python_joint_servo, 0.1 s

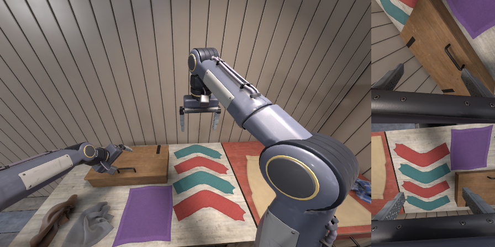R joints -47 28 -25 52 -8 111 22, 438 -85 522, 0 0 -100, 0 100 0, 110. L joints 46 6 39 111 -10 30 36, 491 280 304, 56 -19 -81, -53 67 -52, 110. Torso joints 563. Base. Camera 60 -6 796, 83 -6 -56, -8 -100 0
right.servo_j([-0.828, 0.482, -0.432, 0.909, -0.131, 1.933, 0.388])
right.gripper.move(0.110)
left.servo_j([0.812, 0.105, 0.686, 1.937, -0.170, 0.520, 0.622])
left.gripper.move(0.110)
torso.move(0.563)
base.move(0.000, 0.000, 0.000)

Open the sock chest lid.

right.servo_j([-0.827, 0.484, -0.432, 0.903, -0.131, 1.938, 0.387])
left.servo_j([0.655, 0.207, 0.529, 2.041, -0.166, 0.227, 0.733])
